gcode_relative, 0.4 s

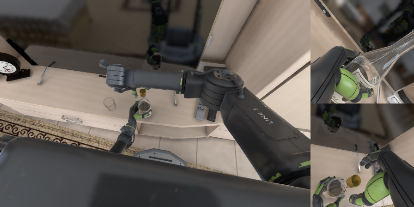R 435 133 273, 0 0 -100, 86 -50 0, 73, tips 15 3 125, 24 91 126, 6 92 125, -10 40 66, -22 39 60. L 442 126 87, 67 -74 0, -74 -67 -2, 56, tips 15 -12 124, 22 -83 125, 4 -83 125, -13 -84 121, -28 -87 109. Camera 85 13 809, 47 8 -88, 17 -98 0

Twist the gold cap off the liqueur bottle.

T1 G91 G1 X-0.7 Y-0.4 Z-10.4 A0.0 B0.0 C0.0 S50.1
T1 M100 (thumb) -0.1 3.1 0.0
T1 M100 (index) 0.0 -4.1 0.0
T1 M100 (middle) 0.0 -4.1 0.0
T2 G91 G1 X0.0 Y0.0 Z0.0 A0.0 B0.0 C0.0 S41.6
